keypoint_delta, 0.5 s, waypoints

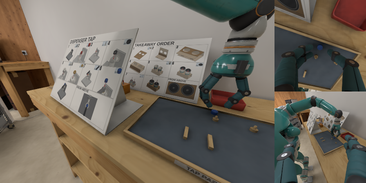R 336 -110 -126, -55 29 78, 82 3 57, 126, tips 0 -75 146, 12 74 147, -12 74 147. L 263 146 268, 0 100 0, 96 0 -27, 38, tips 0 28 146, 12 -27 146, -12 -27 147. Base. Head 48 22. Camera 1059, 0 37 93, 100 0 0

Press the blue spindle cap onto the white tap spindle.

R500500499500500502500500501 L500512500490500503509500497t500495500i500504500m500505500 B500500500
